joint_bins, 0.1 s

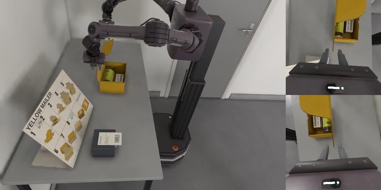R joints 117 43 -127 83 -56 40 -132, 571 -206 255, 0 42 -91, 100 -1 0, 30. L joints 118 43 -127 83 -56 41 -134, 571 210 256, 0 -42 -91, -100 0 0, 30. Torso joints 776. Base. Camera 382 1131 855, -8 -76 -64, -99 2 11

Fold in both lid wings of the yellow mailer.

122 127 129 128 133 123 130 70 122 128 130 129 133 123 130 69 128 128 128 128
